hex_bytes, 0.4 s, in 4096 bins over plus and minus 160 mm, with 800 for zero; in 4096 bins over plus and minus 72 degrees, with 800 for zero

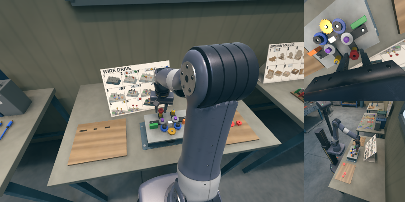R 49 544 456, 0 100 0, -100 0 7, 36. Base. Head -10 46. Camera 677, 0 72 70, 100 0 0

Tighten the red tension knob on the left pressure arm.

8027FE7FE802802818FFF800800800800800
